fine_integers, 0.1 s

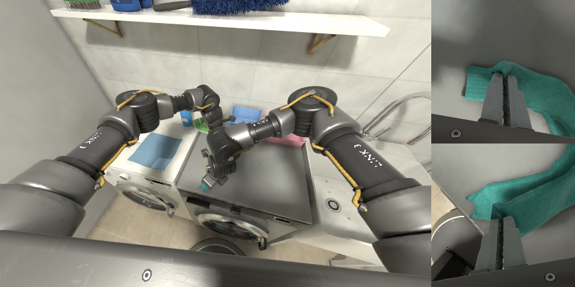R 404 43 371, 20 17 -96, 80 -60 7, 4. L 605 11 370, 0 -27 -96, -96 -26 7, 4. Base. Head 5 50. Camera 127 6 948, 64 6 -77, 9 -100 0
40413,4338,37060,-27287,-13810,-4002,373,60471,1052,37029,23277,-17630,2437,363,0,0,0,888,8713

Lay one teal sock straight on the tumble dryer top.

40663,5996,35198,-27261,-13828,-4027,515,60750,2688,35179,23289,-17597,2451,518,-1,0,-1,885,8714
